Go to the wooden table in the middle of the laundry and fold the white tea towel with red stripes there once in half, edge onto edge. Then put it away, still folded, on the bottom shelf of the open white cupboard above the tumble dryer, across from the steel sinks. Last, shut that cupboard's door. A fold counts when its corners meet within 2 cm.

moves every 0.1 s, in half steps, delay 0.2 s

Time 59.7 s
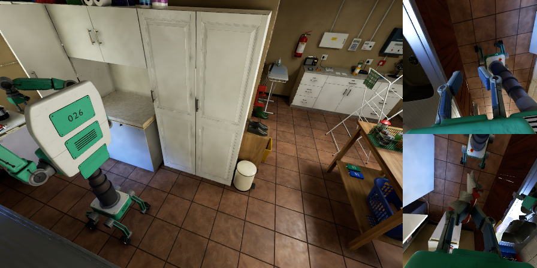C539 R185669512500600500468500405005e246643564 L161734444500600500532500595036e221632407

B547505494
B542504495
B537504495
B531503496
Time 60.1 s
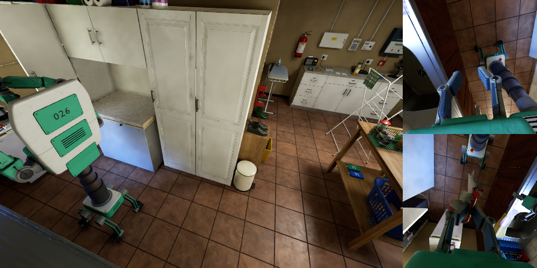C539 R164669519500600500466500406005e226643570 L138734451501600500534500594036e198632413

B525503496
B519502497
B512501498
B506501500
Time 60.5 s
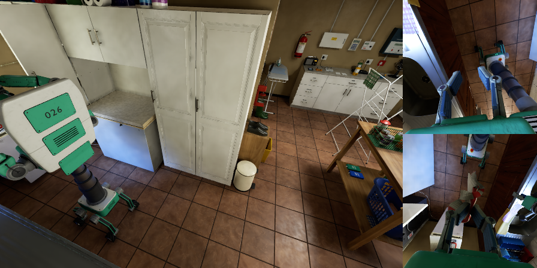C539 R151669523500600500465500406005e214643573 L125734456500600500535500594036e184632417

hold
hold
hold
hold
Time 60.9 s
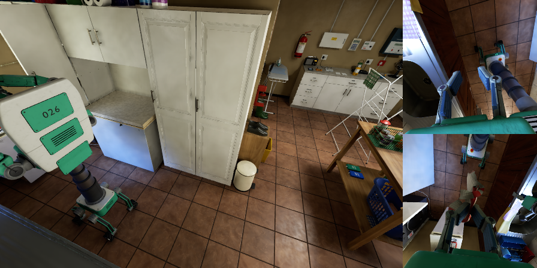C539 R148668524500600500464500407005e211643574 L121734457500600500535500594036e181632417

hold
hold
hold
hold
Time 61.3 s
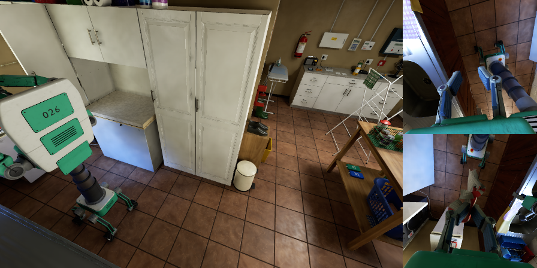C539 R148668524500600500464500407005e211643574 L121734456500600500535500594036e181632417

hold
hold
hold
hold
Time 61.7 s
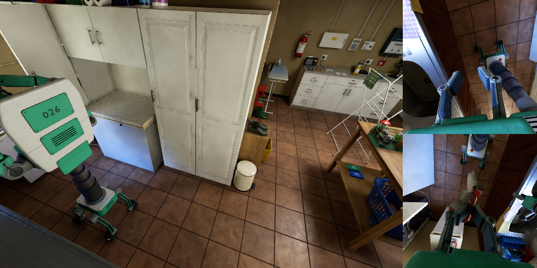C539 R149668524500600500464500407005e211643574 L122734456500600500535500594036e181632417

hold
hold
hold
hold
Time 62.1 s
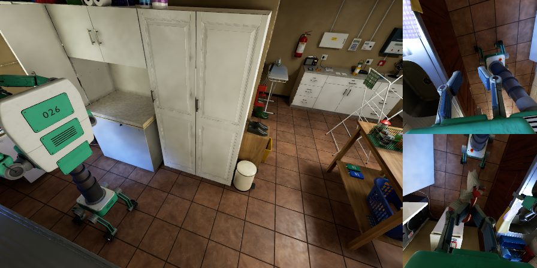C539 R149668524500600500464500407005e211643574 L122734456500600500535500594036e181632417

hold
hold
hold
hold
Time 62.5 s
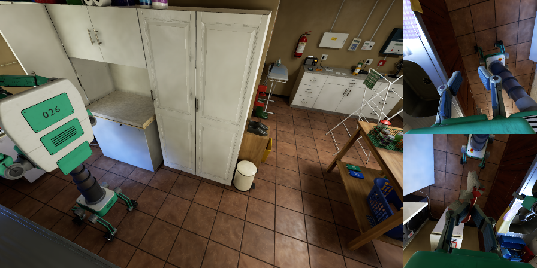C539 R149668524500600500464500407005e211643574 L122734456500600500535500594036e181632417

hold
hold
hold
hold
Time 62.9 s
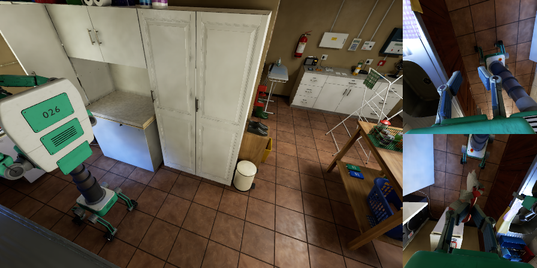C539 R149668524500600500464500407005e211643574 L122734456500600500535500594036e181632417

hold
hold
hold
hold
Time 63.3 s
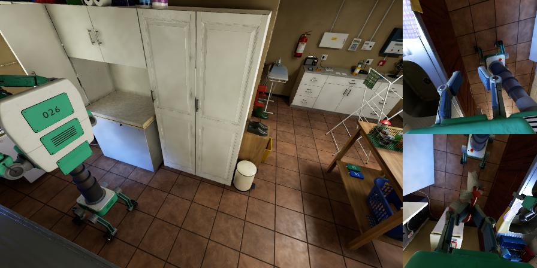C539 R149668524500600500464500407005e211643574 L122734456500600500535500594036e181632417

hold
hold
hold
hold
